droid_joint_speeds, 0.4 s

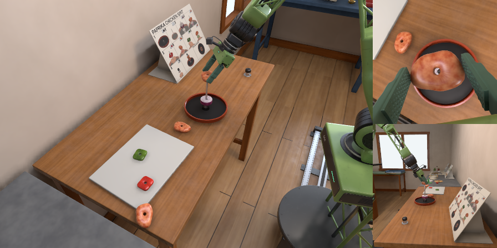R joints 18 20 128 77 21 71, 720 -123 193, 51 20 -83, 36 -93 -1, 74. Torso joints 605. Base. Camera 599 825 815, 16 -71 -69, -98 -21 -1

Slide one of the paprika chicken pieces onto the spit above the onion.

[0.00, 0.13, 0.10, 0.62, -0.04, -0.67, 0.31, 0.000, 0.000, 0.000, 0.000]
